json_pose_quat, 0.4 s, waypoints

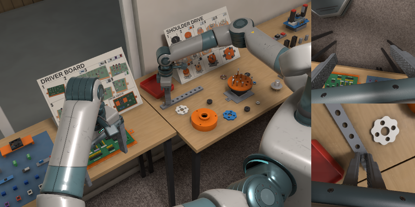R 710 -228 32, -1 -1 -100, -58 81 0, 16. L 447 365 358, 0 0 -100, 0 100 0, 128. Base. Camera -40 654 1046, 51 -54 -66, -77 -63 -8
{"right": {"position": [0.710, -0.228, 0.032], "rotation": [0.005, 0.306, -0.952, 0.003], "gripper": 0.016}, "left": {"position": [0.447, 0.365, 0.358], "rotation": [0.001, 0.001, -1.000, 0.000], "gripper": 0.128}, "base": [0.000, 0.000, 0.000]}

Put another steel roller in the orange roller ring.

{"right": {"position": [0.710, -0.228, 0.030], "rotation": [-0.001, 0.309, -0.951, 0.002], "gripper": 0.000}}
